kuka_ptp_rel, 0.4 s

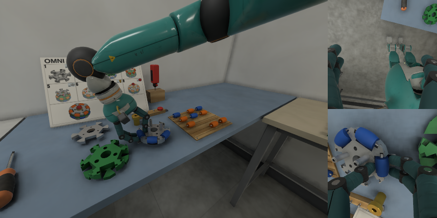R joints 84 40 -86 87 -101 94 165, 462 -188 36, -8 -39 -92, 16 91 -39, 21, tips 0 -20 145, 12 18 146, -12 18 147. L joints 128 79 -78 102 -54 109 -33, 361 239 453, 0 0 -100, 0 -100 0, 126, tips 0 75 145, 12 -74 147, -12 -74 147. Torso joints 482. Base. Head -40 26. Camera 179 -59 269, 69 -58 -43, -64 -77 0

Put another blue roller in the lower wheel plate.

R: GRIP(27.4)
R: SET_thumb({thumb_x 0.0, thumb_y -1.6, thumb_z 0.1})
R: SET_index({index_x 0.0, index_y 3.0, index_z 0.1})
R: SET_middle({middle_x 0.0, middle_y 4.0, middle_z 0.1})
